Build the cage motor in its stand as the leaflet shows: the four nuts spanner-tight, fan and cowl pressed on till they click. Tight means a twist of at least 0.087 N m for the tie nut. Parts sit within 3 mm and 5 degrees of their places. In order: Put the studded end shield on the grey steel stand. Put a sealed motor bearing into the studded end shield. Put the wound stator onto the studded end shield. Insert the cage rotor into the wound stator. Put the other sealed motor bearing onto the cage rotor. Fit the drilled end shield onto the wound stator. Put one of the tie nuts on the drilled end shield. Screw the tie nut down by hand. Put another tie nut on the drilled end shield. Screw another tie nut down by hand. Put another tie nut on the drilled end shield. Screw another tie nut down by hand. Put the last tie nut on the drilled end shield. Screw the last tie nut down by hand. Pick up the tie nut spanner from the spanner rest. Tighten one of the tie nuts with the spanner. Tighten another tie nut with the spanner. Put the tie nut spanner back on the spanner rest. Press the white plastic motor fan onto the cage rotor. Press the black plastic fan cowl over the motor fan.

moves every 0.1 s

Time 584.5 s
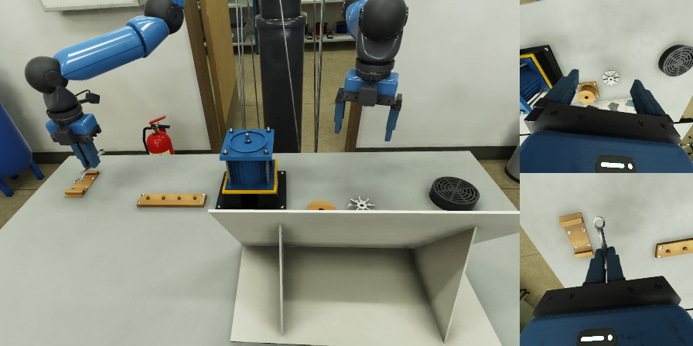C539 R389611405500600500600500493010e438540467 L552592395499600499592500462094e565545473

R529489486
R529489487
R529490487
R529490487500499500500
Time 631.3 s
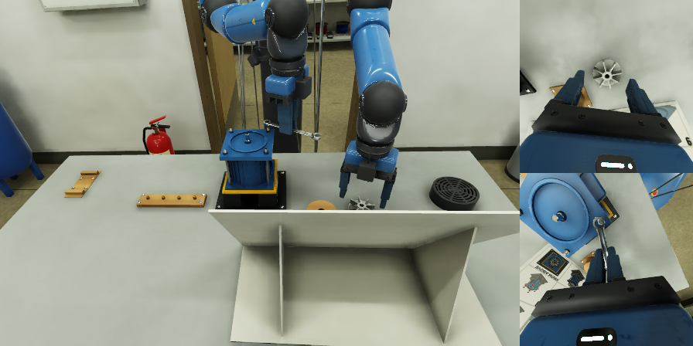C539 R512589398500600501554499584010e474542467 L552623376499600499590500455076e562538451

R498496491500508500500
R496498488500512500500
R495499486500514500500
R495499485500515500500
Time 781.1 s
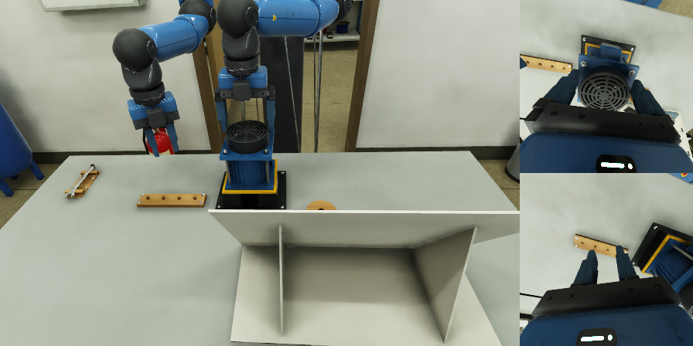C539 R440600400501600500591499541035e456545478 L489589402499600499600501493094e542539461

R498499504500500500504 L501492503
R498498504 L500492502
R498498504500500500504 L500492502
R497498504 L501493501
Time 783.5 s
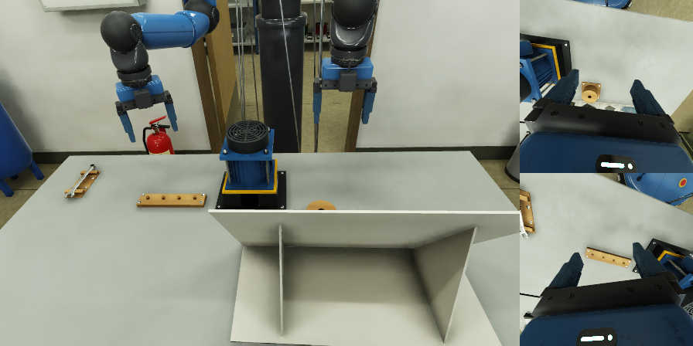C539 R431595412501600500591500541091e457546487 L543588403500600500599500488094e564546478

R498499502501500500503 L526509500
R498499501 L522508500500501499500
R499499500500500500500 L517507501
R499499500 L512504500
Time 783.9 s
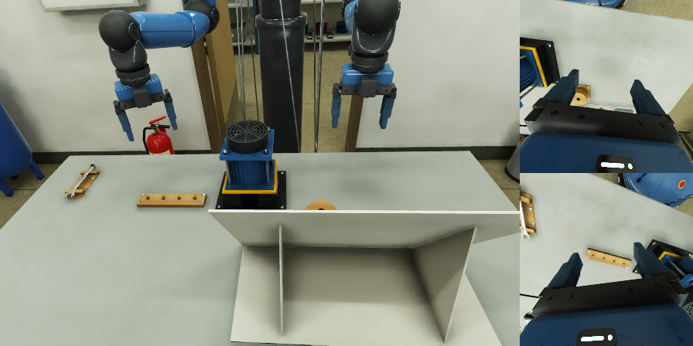C539 R430595412501600500591499541094e457546487 L553592403500600499599500487094e566546481

R499499501 L507502499500500500500
R500499501 L503500500
hold
hold
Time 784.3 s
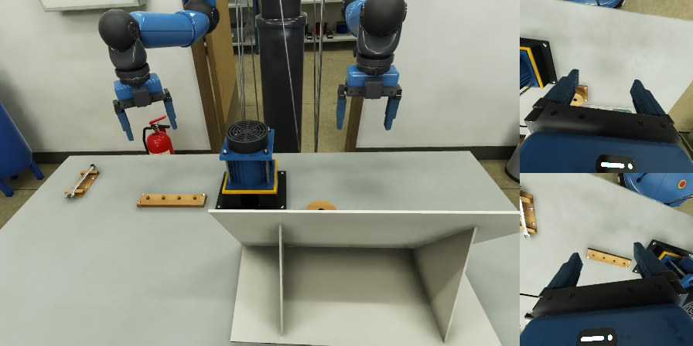C539 R430594412501600500591499541094e457546487 L555593403500600499599500487094e566546481

L500500500
hold
hold
hold
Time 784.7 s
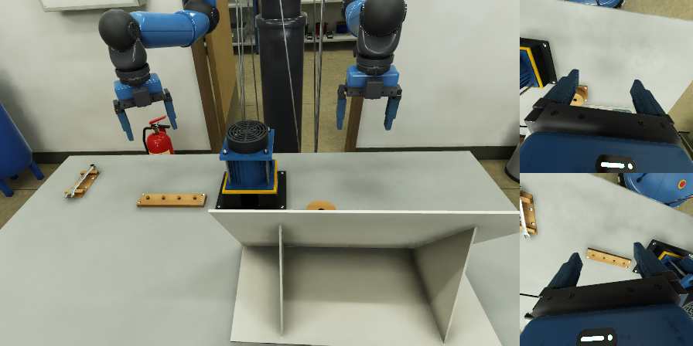C539 R430594412501600500591499541094e457546487 L555593403500600499599500487094e566546481

hold
hold
hold
hold
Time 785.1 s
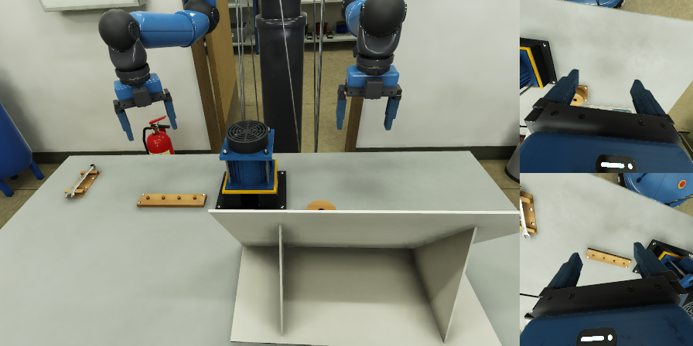C539 R430594412501600500591499541094e457546487 L555593403500600499599500487094e566546481

done
